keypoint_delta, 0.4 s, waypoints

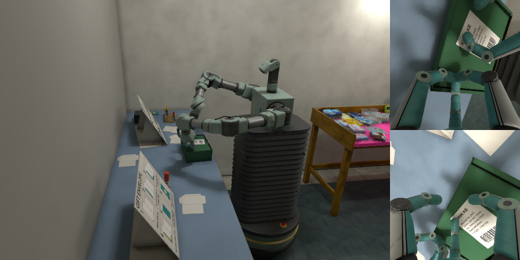R -62 799 1713, -34 94 -4, 93 34 12, 55, tips 0 -35 137, 31 18 137, -31 18 136. L -23 805 1606, 17 88 44, 43 -47 78, 0, tips 0 7 133, 5 -2 133, -5 -1 133. Base. Camera 896, 0 40 92, 100 0 0

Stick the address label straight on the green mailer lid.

R502502491504502505496499500t500500500i500500500m500500500 L491515494511495505500505490t500486489i481511481m520510482 B500500500
